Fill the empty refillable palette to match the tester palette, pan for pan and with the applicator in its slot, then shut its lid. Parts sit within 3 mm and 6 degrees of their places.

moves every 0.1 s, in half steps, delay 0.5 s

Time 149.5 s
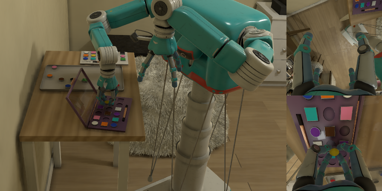C532 R477720586501600500438500578022t500482623i518500623m500518623r482500623e463662654 L523641511500600500446500584126t500573623i573500623m500427623r427500623e582619483

R501506502
hold
hold
hold
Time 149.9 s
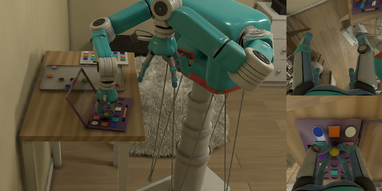C532 R478723572500600500436500577022t500482623i518500623m500518623r482500623e468663644 L523641511500600500446500584126t500573623i573500623m500427623r427500623e582619483

R501498502t500502499i498500499m500498499r502500499
Rt500501500i499500500m500499500r501500500
R502496499t500498500i502500500m500502500r498500500
R501494498t500497500i503500500m500503500r497500500
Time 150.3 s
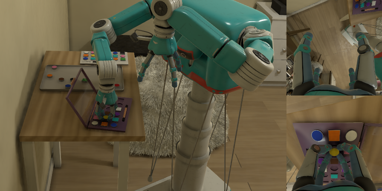C532 R478725571500600500436500577022t500482623i518500623m500518623r482500623e468664643 L523641511500600500446500584126t500573623i573500623m500427623r427500623e582619483

R500492492t500496500i504500500m500504500r496500500
R498492486t500496500m500504500
R498492486
R500492492m500501500
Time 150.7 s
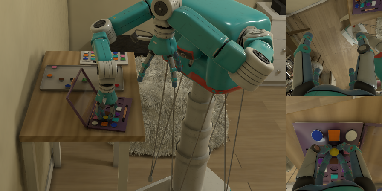C532 R477725571500600500436500577023t500482623i518500623m500518623r482500623e468664643 L523641511500600500446500584126t500573623i573500623m500427623r427500623e582619483

R501488498
R502484501
R501474510500496500500
R500470523500492500500
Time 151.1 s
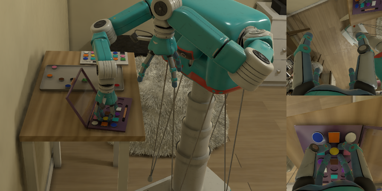C532 R477725569500600500436500577031t500478623i522500623m500522623r478500623e469664641 L523641511500600500446500584126t500573623i573500623m500427623r427500623e582619483

R497470551500488500500e475482544
R496474576500484500500
R495484595500480500500
R496492605502480499500
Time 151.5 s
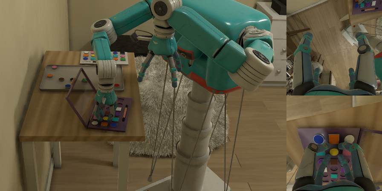C532 R477722569500600500436500577033t500477623i523500623m500523623r477500623e468662641 L523641511500600500446500584126t500573623i573500623m500427623r427500623e582619483

R492496608502480499500
R489496609502478499500
R485496610500478500500
R483496611499478498500e502470612
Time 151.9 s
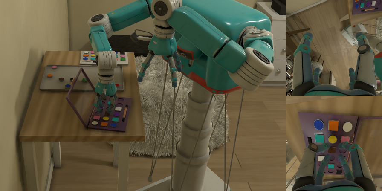C532 R476717578500600499430500571033t500477623i523500623m500523623r477500623e464660650 L523641511500600500446500584126t500573623i573500623m500427623r427500623e582619483

R479496612502478499500e509464608
R473498607502478499500e518464603
R461496598500478500500e524462593
R450496590500478500500e525456584
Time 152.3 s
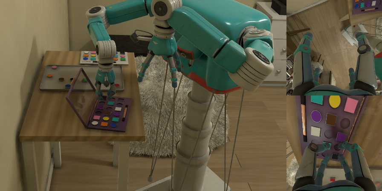C532 R473717604500600500418500558033t500477623i523500623m500523623r477500623e460657678 L523641511500600500446500584126t500573623i573500623m500427623r427500623e582619483

R437498582500480500500
R428500572500480500500
R431506556502482499500
R443510541502486499500
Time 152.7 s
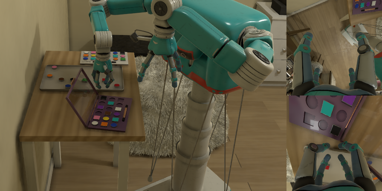C532 R468717624500600500411500545033t500477623i523500623m500523623r477500623e461651696 L523641511500600500446500584126t500573623i573500623m500427623r427500623e582619483

R463512525500490500500
R482510511
R493506504
R498502501500498500500
